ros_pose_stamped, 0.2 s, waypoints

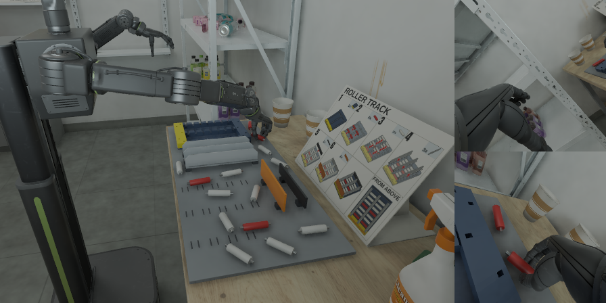R 689 -57 23, 0 0 -100, 93 36 0, 17, tips 13 24 104, 20 53 105, 5 54 105, -9 34 55, -18 33 51. L 389 441 280, 31 0 -95, -95 0 -31, 81, tips 13 10 103, 18 -89 104, 3 -90 105, -11 -90 102, -24 -88 86. Base. Camera 252 -1100 541, 25 85 -46, 96 -28 0
right_pose: {position: {x: 0.6891, y: -0.0571, z: 0.0232}, orientation: {x: 0.565, y: 0.825, z: 0.000, w: 0.001}}
right_gripper: {position: 0.0166}
right_thumb: {thumb_x: 0.0130, thumb_y: 0.0241, thumb_z: 0.1043}
right_index: {index_x: 0.0197, index_y: 0.0531, index_z: 0.1053}
right_middle: {middle_x: 0.0051, middle_y: 0.0535, middle_z: 0.1050}
right_ring: {ring_x: -0.0087, ring_y: 0.0337, ring_z: 0.0554}
right_little: {little_x: -0.0180, little_y: 0.0328, little_z: 0.0506}
left_pose: {position: {x: 0.3894, y: 0.4412, z: 0.2801}, orientation: {x: -0.699, y: 0.698, z: -0.110, w: 0.112}}
left_gripper: {position: 0.0806}
left_thumb: {thumb_x: 0.0127, thumb_y: 0.0103, thumb_z: 0.1033}
left_index: {index_x: 0.0177, index_y: -0.0890, index_z: 0.1043}
left_middle: {middle_x: 0.0033, middle_y: -0.0895, middle_z: 0.1052}
left_ring: {ring_x: -0.0106, ring_y: -0.0901, ring_z: 0.1021}
left_little: {little_x: -0.0237, little_y: -0.0879, little_z: 0.0857}
base: {forward: 0.0000, left: 0.0000, turn_left: 0.000}

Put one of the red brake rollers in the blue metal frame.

right_pose: {position: {x: 0.6894, y: -0.0557, z: 0.0240}, orientation: {x: 0.565, y: 0.825, z: -0.001, w: 0.002}}
right_gripper: {position: 0.0006}
right_thumb: {thumb_x: 0.0129, thumb_y: 0.0300, thumb_z: 0.1026}
right_index: {index_x: 0.0197, index_y: 0.0501, index_z: 0.1053}
right_middle: {middle_x: 0.0052, middle_y: 0.0517, middle_z: 0.1051}
right_ring: {ring_x: -0.0088, ring_y: 0.0339, ring_z: 0.0553}
right_little: {little_x: -0.0173, little_y: 0.0326, little_z: 0.0499}
left_pose: {position: {x: 0.3897, y: 0.4414, z: 0.2799}, orientation: {x: -0.699, y: 0.698, z: -0.111, w: 0.112}}
left_thumb: {thumb_x: 0.0126, thumb_y: 0.0103, thumb_z: 0.1033}
base: {forward: 0.0007, left: -0.0008, turn_left: -0.001}
